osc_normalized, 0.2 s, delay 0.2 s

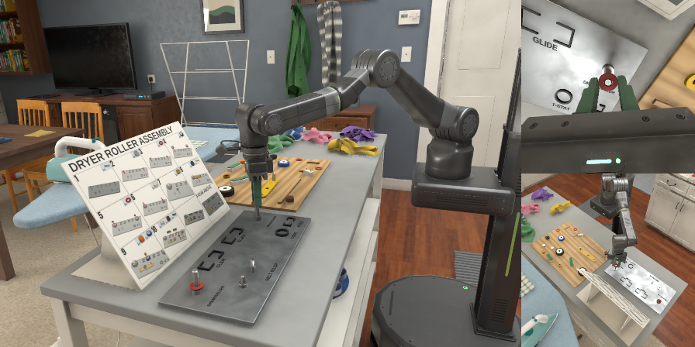R 561 540 72, 0 0 -100, 50 -87 0, 27. Base. Camera 181 1441 484, 36 -88 -33, -93 -36 -4

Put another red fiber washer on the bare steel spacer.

[0.001, 0.001, -0.031, 0.000, 0.000, 0.000, 0.99, 0.000, 0.000, 0.000]
